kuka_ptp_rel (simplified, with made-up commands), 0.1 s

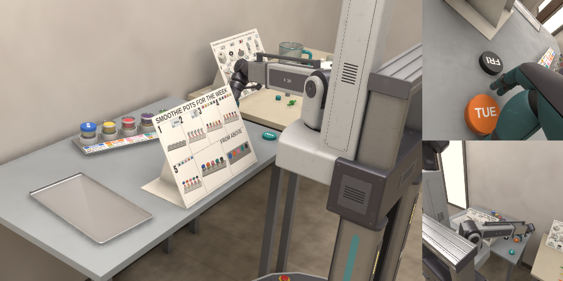R joints 30 77 133 32 -96 -122, 553 -185 23, 0 0 -100, 0 100 0, 80, tips 15 0 122, 24 95 122, 6 95 123, -9 31 78, -18 32 70. Torso joints 711. Base. Camera -546 1528 914, 51 -74 -44, -80 -59 6

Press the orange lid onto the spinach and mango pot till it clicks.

PTP_REL {A1 0.05, A2 -0.18, A3 0.8, A4 -0.02, A5 0.13, A6 -0.13}
GRIP(79.9)
